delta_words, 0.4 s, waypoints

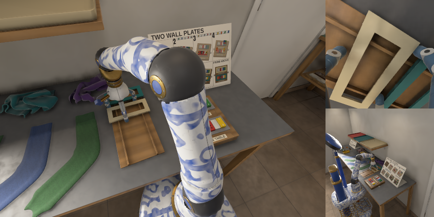R -184 512 432, 0 100 0, -36 -1 93, 124, tips 0 -70 147, 61 35 147, -61 35 147. Base. Head -16 50. Camera 535, 0 77 64, 100 0 0

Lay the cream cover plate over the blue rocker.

R right 0 close 9t500514501i500500500m500500500 B500500500 E499500
